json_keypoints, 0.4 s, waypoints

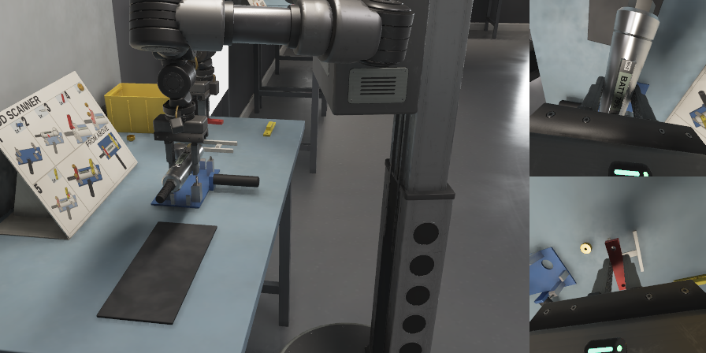R 429 -332 99, 1 0 -100, -25 -97 0, 19. L 450 84 124, -1 0 -100, 98 -20 -1, 43. Base. Camera 312 1264 647, -3 -91 -42, -100 4 -1
{"right": {"points": [427.5, -332.1, 218.8, 433.7, -313.7, 98.8, 423.9, -351.3, 98.9]}, "left": {"points": [450.7, 84.1, 244.0, 481.1, 78.0, 123.8, 419.0, 90.9, 124.1]}, "base": [0.0, 0.0, 0.000]}

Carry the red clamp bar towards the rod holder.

{"right": {"points": [404.8, -333.9, 221.9, 407.1, -323.8, 101.9, 403.2, -343.4, 101.9]}, "left": {"points": [449.9, -31.8, 243.4, 475.4, -36.7, 123.2, 422.9, -26.3, 123.5]}}
